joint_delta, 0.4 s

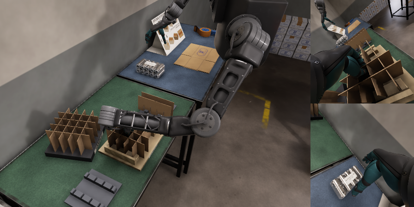R joints 1 118 -38 138 26 -28 89, 374 -390 1047, 0 0 -100, 100 0 0, 96, tips 15 -12 123, 21 106 124, 4 106 125, -13 107 122. L joints 28 41 -32 76 88 -92 -102, 472 284 905, 0 -7 -100, 41 91 -7, 1, tips 15 -39 124, 24 -55 125, 6 -55 125, -10 -42 56. Torso joints 481. Camera 353 1003 1678, 0 -77 -64, -100 -3 3

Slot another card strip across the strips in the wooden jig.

L501503502507502497505513t500507500i500493500m500494500r500501509
